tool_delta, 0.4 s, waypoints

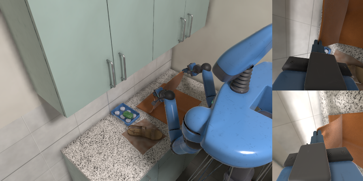R 362 1115 1514, -55 55 63, 40 83 -38, 3. L 109 1120 1247, -33 57 75, 44 80 -42, 3. Camera 2271, -2 66 75, 100 3 0

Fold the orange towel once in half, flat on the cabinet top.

R506595485476495496498 L508593489473496491497
